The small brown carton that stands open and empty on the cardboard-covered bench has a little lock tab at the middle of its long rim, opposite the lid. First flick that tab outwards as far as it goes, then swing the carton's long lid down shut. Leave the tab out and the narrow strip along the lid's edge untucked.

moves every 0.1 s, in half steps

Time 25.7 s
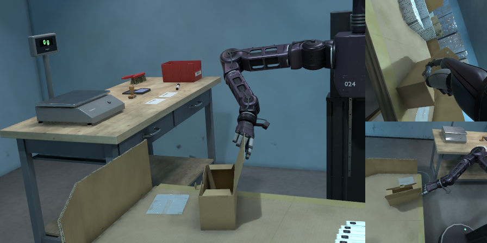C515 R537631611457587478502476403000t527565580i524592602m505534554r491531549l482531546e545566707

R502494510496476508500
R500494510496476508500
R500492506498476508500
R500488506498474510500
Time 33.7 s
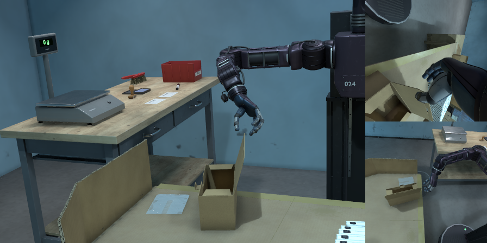C515 R544610609462568437592533480034t513516604i518562605m503562605r490570599l480558587e543563704

Rr500504502l500503502
Rr500504502l500503501
Rr500504501l500504501
Rr500504501l500504501
Rr500504501l500503501
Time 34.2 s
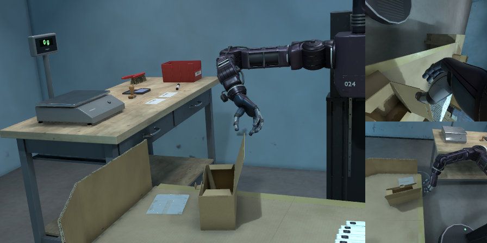C515 R544610609462568437592533480034t513516604i518562605m503562605r490577601l480564590e543563704

R502502498l500503501
R498510494l499503501
R494516488l499504501
R492520482l499504500
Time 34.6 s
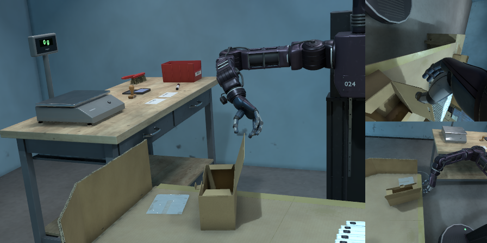C515 R543612608462568437592533480034t513516604i518562605m503562605r490579602l479568591e543564702

R492522478l500504500
R492522476l500504500
R490522476l500503500
R492522478l499504500
